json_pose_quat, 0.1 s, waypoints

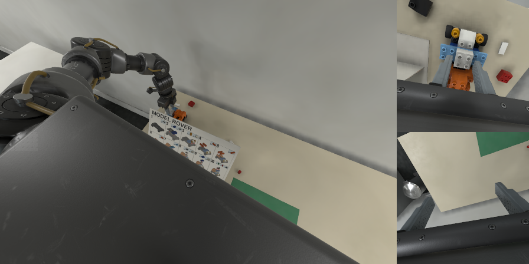R 358 -478 550, 0 0 -100, 0 100 0, 110. L 478 455 98, 0 0 -100, 99 12 0, 37. Base. Head 32 62. Camera 105 34 831, 40 25 -88, 53 -85 0
{"right": {"position": [0.358, -0.478, 0.550], "rotation": [0.000, 0.000, -1.000, -0.001], "gripper": 0.110}, "left": {"position": [0.478, 0.455, 0.098], "rotation": [0.000, 0.663, 0.749, 0.001], "gripper": 0.037}, "base": [0.000, 0.000, 0.000], "head": [0.557, 1.080]}

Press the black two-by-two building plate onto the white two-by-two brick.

{"right": {"position": [0.357, -0.478, 0.549]}, "left": {"position": [0.443, 0.487, 0.110], "rotation": [0.000, 0.661, 0.750, 0.000], "gripper": 0.041}, "head": [0.546, 1.080]}
